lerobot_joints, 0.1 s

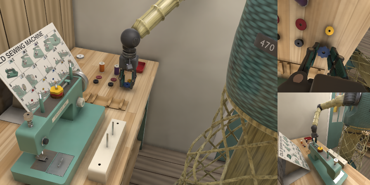R joints 100 125 36 121 56 56 -41, 182 -626 38, 0 0 -100, -77 64 0, 38. Torso joints 847. Base. Camera 634 266 694, -41 -70 -58, -89 45 9
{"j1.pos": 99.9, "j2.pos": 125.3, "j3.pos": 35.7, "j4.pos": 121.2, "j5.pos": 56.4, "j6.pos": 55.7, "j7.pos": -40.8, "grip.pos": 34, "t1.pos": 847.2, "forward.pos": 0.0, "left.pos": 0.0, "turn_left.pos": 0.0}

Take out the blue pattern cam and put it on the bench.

{"j1.pos": 100.3, "j2.pos": 125.1, "j3.pos": 34.7, "j4.pos": 120.7, "j5.pos": 56.0, "j6.pos": 55.1, "j7.pos": -40.6, "grip.pos": 29, "t1.pos": 847.2, "forward.pos": 0.0, "left.pos": 0.0, "turn_left.pos": 0.0}
